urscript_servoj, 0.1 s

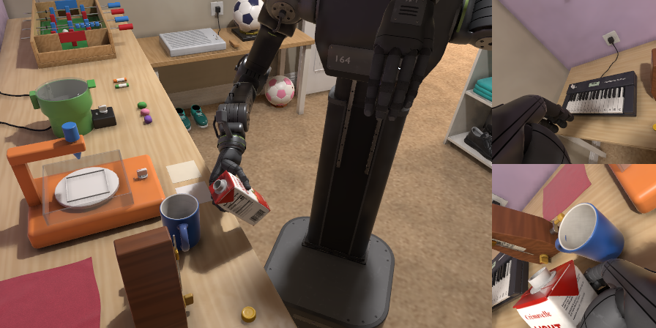R joints -28 24 1 131 28 -40 114, 420 -195 106, 63 77 -13, 53 -54 -65, 49, tips 12 9 105, 18 71 105, 3 72 105, -11 72 102, -23 72 92. L joints 134 27 -106 112 91 -76 84, 473 34 413, 0 0 -100, -100 0 0, 81, tips 13 10 103, 18 -89 104, 3 -90 105, -11 -90 102, -24 -88 86. Torso joints 720. Camera 971 45 644, -74 -29 -60, -38 93 1
servoj([-0.4883, 0.4261, 0.0191, 2.2803, 0.4853, -0.6956, 1.9956]) # right
rq_move(99) # right
set_thumb([0.012, 0.009, 0.105]) # right
set_index([0.018, 0.071, 0.105]) # right
set_middle([0.003, 0.072, 0.105]) # right
set_ring([-0.011, 0.072, 0.102]) # right
set_little([-0.023, 0.072, 0.092]) # right
servoj([2.3329, 0.4710, -1.8541, 1.9473, 1.5842, -1.3190, 1.4594]) # left
rq_move(0) # left
set_thumb([0.013, 0.010, 0.103]) # left
set_index([0.018, -0.089, 0.104]) # left
set_middle([0.003, -0.090, 0.105]) # left
set_ring([-0.011, -0.090, 0.102]) # left
set_little([-0.024, -0.088, 0.086]) # left
set_torso([0.720])

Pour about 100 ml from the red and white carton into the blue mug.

servoj([-0.5168, 0.5316, 0.0878, 2.2597, 0.7011, -0.7170, 2.0421]) # right
rq_move(145) # right
set_thumb([0.016, 0.041, 0.097]) # right
set_index([0.018, 0.052, 0.102]) # right
set_middle([0.003, 0.060, 0.103]) # right
set_ring([-0.010, 0.068, 0.102]) # right
servoj([2.3331, 0.4713, -1.8543, 1.9484, 1.5839, -1.3193, 1.4600]) # left
